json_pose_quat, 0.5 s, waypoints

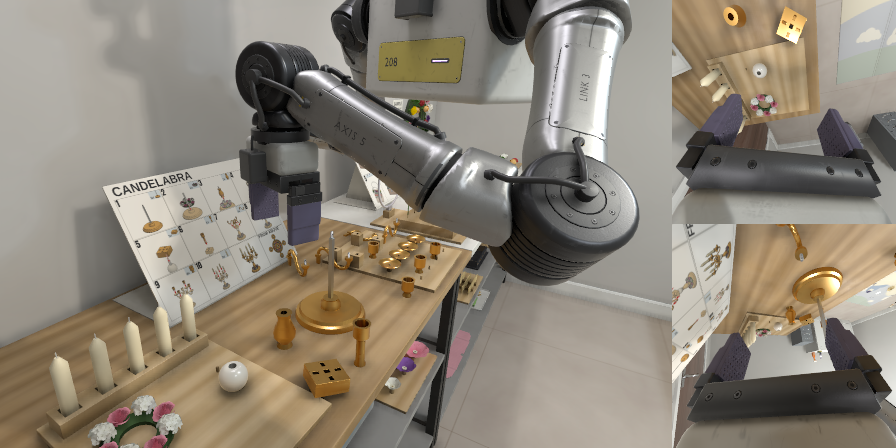R 222 -255 201, 29 50 -82, -86 50 0, 94. L 431 125 298, 0 0 -100, 0 100 0, 94. Base. Camera 656 562 473, -54 -77 -34, -82 57 2
{"right": {"position": [0.222, -0.255, 0.201], "rotation": [0.259, -0.476, 0.827, 0.150], "gripper": 0.094}, "left": {"position": [0.431, 0.125, 0.298], "rotation": [0.001, 0.000, -1.000, -0.001], "gripper": 0.094}, "base": [0.000, 0.000, 0.000]}

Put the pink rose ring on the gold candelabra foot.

{"left": {"rotation": [0.000, 0.000, -1.000, 0.000]}, "base": [0.000, 0.000, -0.228]}
